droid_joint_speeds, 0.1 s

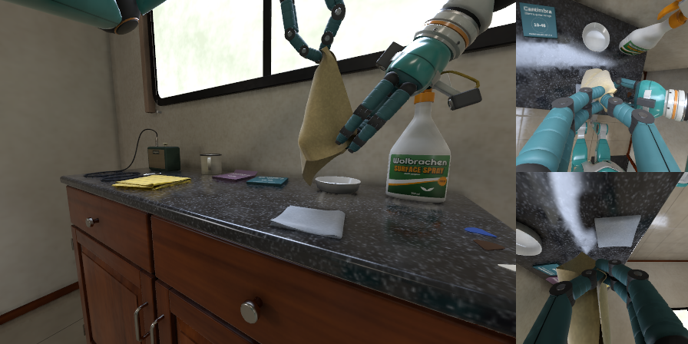R joints 105 36 -46 87 96 -79 -115, 520 103 949, -7 61 -79, -99 -11 1, 0, tips 0 -4 145, 12 -1 145, -12 3 147. L joints 125 72 -53 102 -78 100 -16, 522 160 1093, 31 -18 -93, 14 -96 23, 0, tips 0 5 146, 12 -4 147, -12 -4 146. Torso joints 360. Head 33 8. Camera 170 51 942, 83 54 -14, 55 -84 0

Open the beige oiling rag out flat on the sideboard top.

[0.19, -0.04, -0.09, 0.11, -0.10, -0.11, 0.29, 1.00, 0.000, 0.000, 0.000, 0.000, 0.000, 0.000, 0.000, 0.000, 0.000, 0.03, 0.17, 0.02, 0.03, 0.15, 0.13, 0.53, 1.00, 0.000, 0.000, 0.000, 0.000, 0.000, 0.000, 0.000, 0.000, 0.000, 0.000, 0.00, 0.00]
